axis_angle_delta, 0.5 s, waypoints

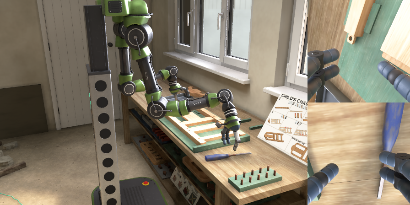R 463 -479 101, -1 0 -100, -7 100 0, 52, tips 0 -35 145, 12 34 147, -12 34 146. L 504 277 106, 66 9 -74, -69 -31 -65, 49, tips 0 33 145, 12 -33 147, -12 -32 147. Base. Camera -213 -1642 774, 23 92 -32, 97 -25 -3

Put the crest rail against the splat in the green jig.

right position: 0.0 0.0 0.1; rotation: -0.99 0.12 -0.02 0.1; gripper: 5.2; thumb: 0.0 -0.1 0.0; index: 0.0 0.0 0.0; middle: 0.0 0.0 0.0
left position: -1.4 6.6 0.0; rotation: -0.52 0.05 0.85 34.2; thumb: 0.0 0.0 0.0; index: 0.0 0.0 0.0; middle: 0.0 0.0 0.0
base: 0.0 0.0 -0.1
